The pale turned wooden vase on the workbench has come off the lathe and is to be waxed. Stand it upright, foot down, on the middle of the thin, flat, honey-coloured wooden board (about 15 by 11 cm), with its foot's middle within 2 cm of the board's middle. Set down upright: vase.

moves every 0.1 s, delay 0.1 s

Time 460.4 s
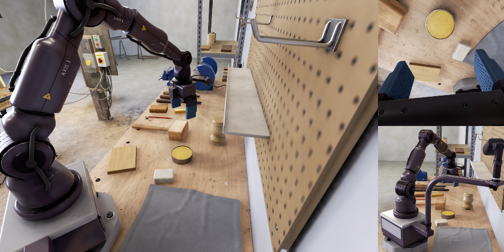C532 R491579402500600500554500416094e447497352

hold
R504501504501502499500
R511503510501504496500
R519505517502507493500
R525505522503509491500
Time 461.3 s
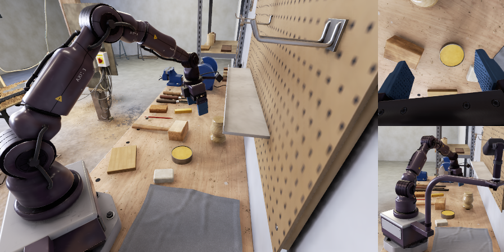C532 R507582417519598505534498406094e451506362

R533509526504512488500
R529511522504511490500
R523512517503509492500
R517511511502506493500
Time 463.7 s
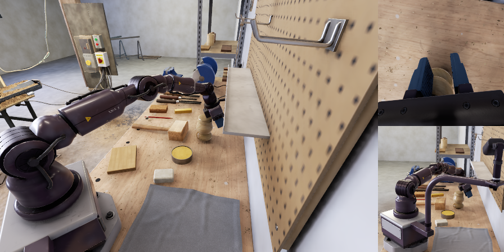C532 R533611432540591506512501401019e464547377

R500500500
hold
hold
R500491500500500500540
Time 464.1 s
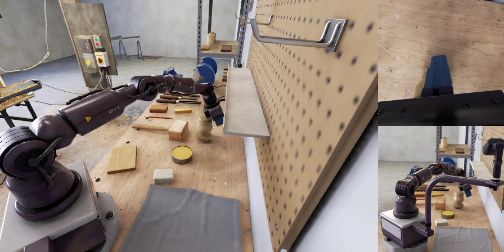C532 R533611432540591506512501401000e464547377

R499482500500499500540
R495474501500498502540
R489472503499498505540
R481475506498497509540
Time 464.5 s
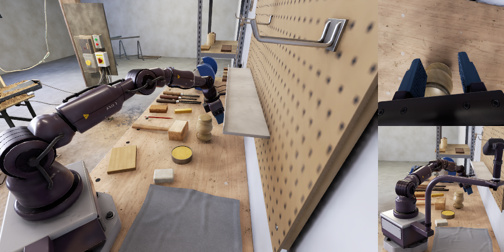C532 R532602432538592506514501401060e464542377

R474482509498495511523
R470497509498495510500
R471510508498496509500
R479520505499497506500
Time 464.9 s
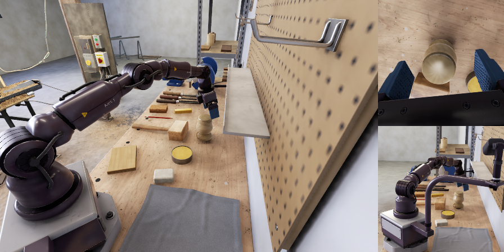C532 R521598436524597505520500402094e462538377

R488526503
R495525502
R499520501
R501514500
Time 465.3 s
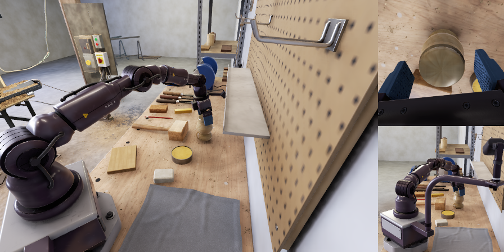C532 R516608437520598505522501402094e461540378

R502509500500500500460
R502505500500500500460
R501502500500500500460
R500500500500500500460
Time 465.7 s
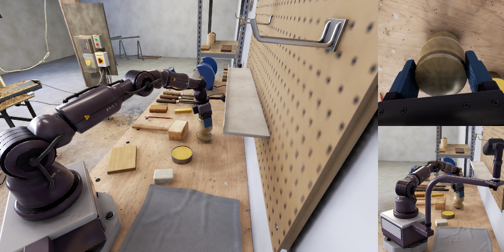C532 R517611437520598505522501402069e462544379

R500500500500500500490
R500500500500500500490
R500500500500500500490
hold
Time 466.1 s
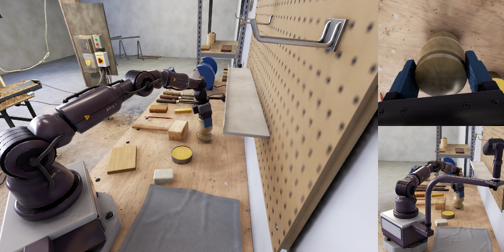C532 R517611437520598505522501402069e462544379

hold
hold
R499493500
R498486499
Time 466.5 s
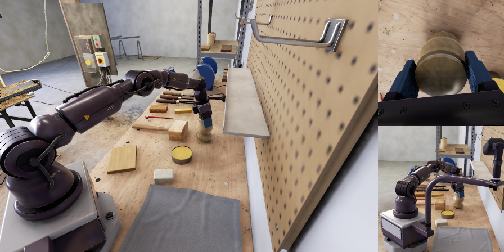C532 R517611437520598505522501402069e462544379

R496476498
R493472497
R490473496
R489480495
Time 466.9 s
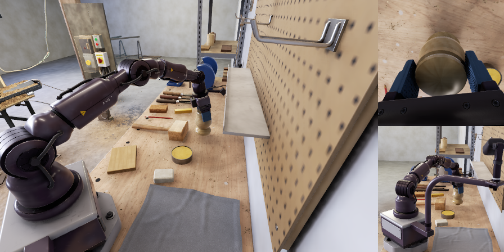C532 R514601436520598505522501402069e460536378

R492489497
R497496499
hold
hold
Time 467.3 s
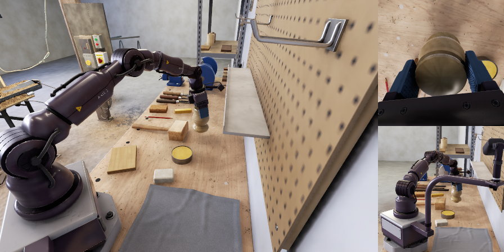C532 R512597435520598505522501402069e457529376

R493493497500497500500
R484487493500494500500
R473485490500491500500
R464486487500488500500
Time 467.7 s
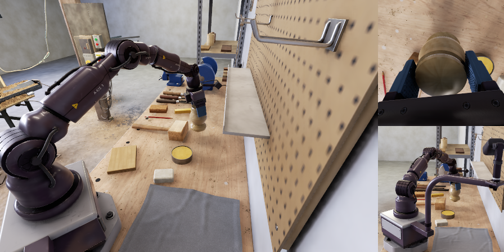C532 R507594433520598507528501404069e455523375

R457487484499485501500
R454489482499484501500
R452490481500484500500
R452491479500484500500
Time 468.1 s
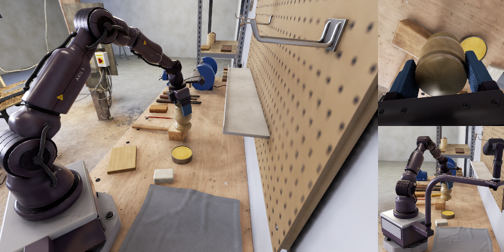C532 R488589425518598511549501413069e446507367

R451494480499483501500
R452496480499483501500
R452498480500483500500
R452500480500483500500
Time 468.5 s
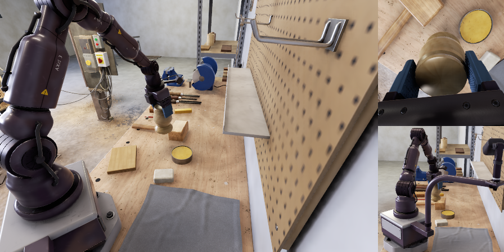C532 R467587416515598515569501428069e436495357

R451501479499483500500
R452502479499483500500
R453506479500484501500
R455510480500484501500
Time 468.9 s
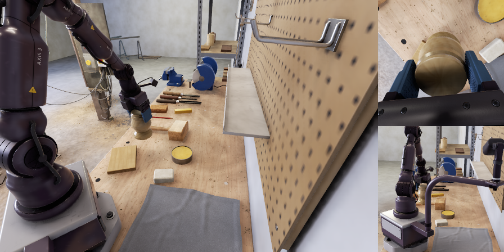C532 R444589405510598519587501450069e427488346

R459514482499486500500
R465519485499488500500
R474523489500491500500
R482524493500494501500
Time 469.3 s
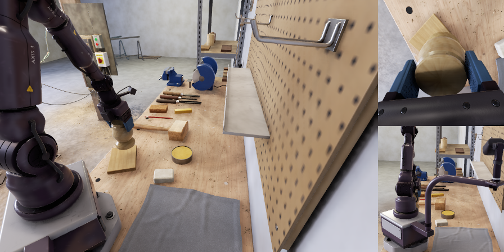C532 R430596399507598520594500466069e424488346

R490523496499496501500
R495520497
R498514498
R499509499
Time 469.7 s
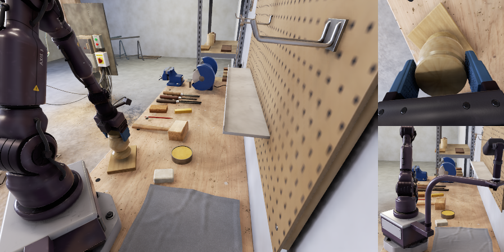C532 R426605397505598520595501470069e422491354

R500504500
hold
R500502500500500500500
hold
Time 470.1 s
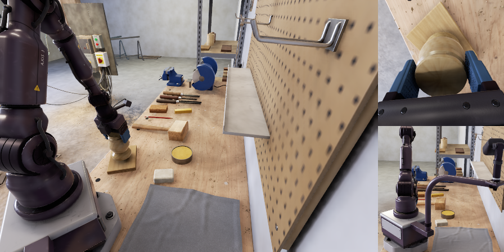C532 R426607397506598520595501470069e422492356

hold
R500503500500500500525
hold
hold
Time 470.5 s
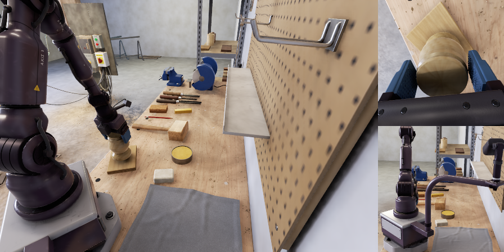C532 R426607397506598520596500470094e421493357

hold
R500498500
R500491499
R499482498
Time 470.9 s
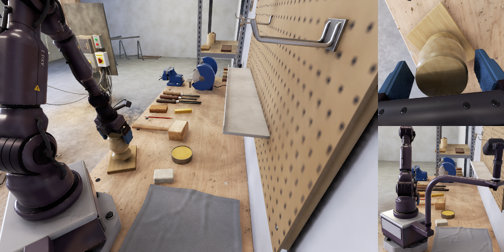C532 R426607397506598520596500470094e421492357

R499473496
R499467495
R499463495
R498461495
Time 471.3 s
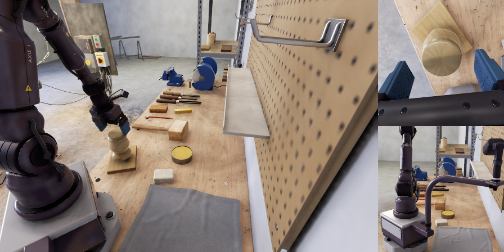C532 R425594395506598520595500470094e422487345

R498466496
R499475497
R500487498
hold
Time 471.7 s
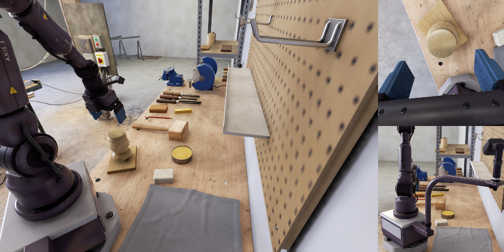C532 R425581394506598520595501470094e419483331

hold
hold
hold
hold
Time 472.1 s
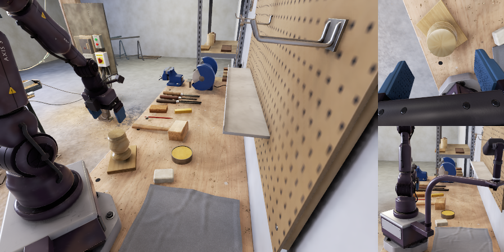C532 R425581393506598520595500470094e419483330

hold
hold
hold
hold
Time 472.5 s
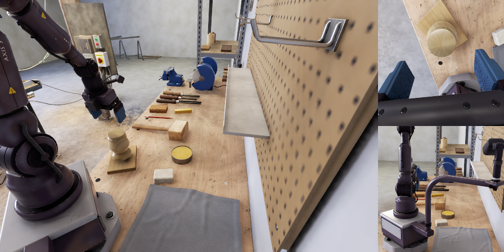C532 R425581393506598520595500470094e419483330

hold
hold
hold
hold
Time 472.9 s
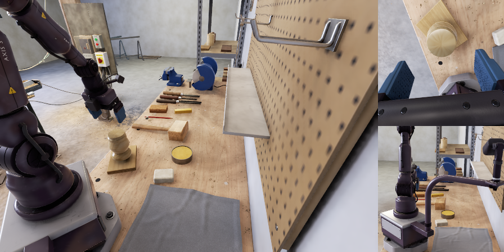C532 R425581393506598520595500470094e419483330

hold
hold
hold
hold
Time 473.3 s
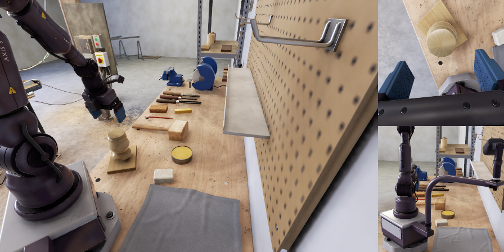C532 R425581393506598520595500470094e419483330

done
